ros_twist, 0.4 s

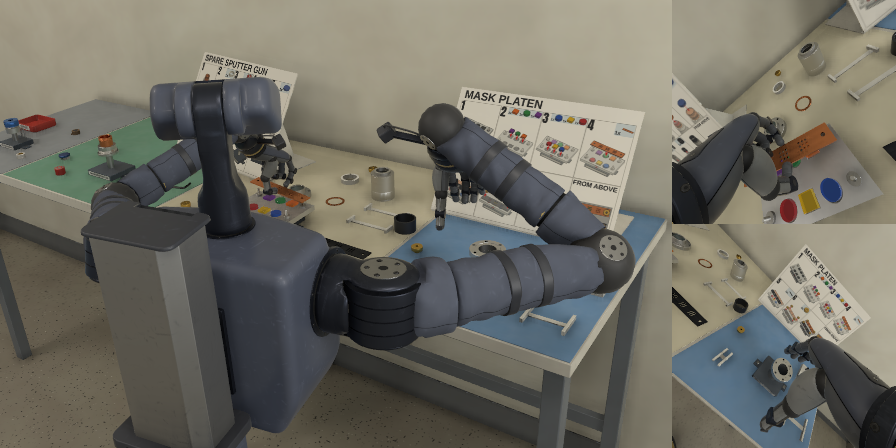R 449 -204 196, 0 0 -100, 100 0 0, 96, tips 15 -12 123, 21 106 124, 4 106 125, -13 107 122, -28 104 102. L 668 279 68, 0 0 -100, -98 18 0, 16, tips 17 -25 107, 18 -67 109, 6 -45 63, -10 -42 56, -22 -41 51. Base. Camera -704 -544 785, 80 40 -45, 42 -91 -5

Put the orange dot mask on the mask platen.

right_twist: {linear: {x: 0.000, y: 0.000, z: 0.000}, angular: {x: 0.00, y: 0.00, z: 0.00}}
right_gripper: {position: 0.096}
right_thumb: {thumb_x: 0.000, thumb_y: 0.000, thumb_z: 0.000}
right_index: {index_x: 0.000, index_y: 0.000, index_z: 0.000}
right_middle: {middle_x: 0.000, middle_y: 0.000, middle_z: 0.000}
right_ring: {ring_x: 0.000, ring_y: 0.000, ring_z: 0.000}
right_little: {little_x: 0.000, little_y: 0.000, little_z: 0.000}
left_twist: {linear: {x: 0.000, y: 0.001, z: -0.021}, angular: {x: 0.00, y: 0.00, z: 0.00}}
left_gripper: {position: 0.001}
left_thumb: {thumb_x: 0.000, thumb_y: 0.000, thumb_z: 0.000}
left_index: {index_x: 0.000, index_y: 0.000, index_z: 0.000}
left_middle: {middle_x: 0.000, middle_y: 0.000, middle_z: 0.000}
left_ring: {ring_x: 0.000, ring_y: 0.000, ring_z: 0.000}
left_little: {little_x: 0.000, little_y: 0.000, little_z: 0.000}
cmd_vel: {linear: {x: 0.000, y: 0.000}, angular: {z: 0.000}}
